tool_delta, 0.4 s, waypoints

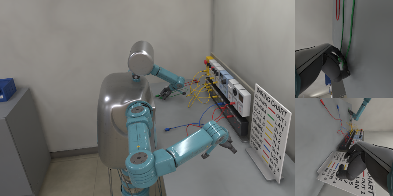R 293 693 900, 67 74 6, -9 0 100, 15, tips 17 26 106, 17 68 108, 6 43 74. L 29 919 1857, -65 75 -15, 24 1 -97, 4, tips 17 -33 106, 20 -60 107, 6 -44 68. Base. Camera 921, -4 44 90, 100 9 0

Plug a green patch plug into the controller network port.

R500501500500500500501t500500500i500500500m500500499 L503501502500500501496t502485492i501516491m500500496
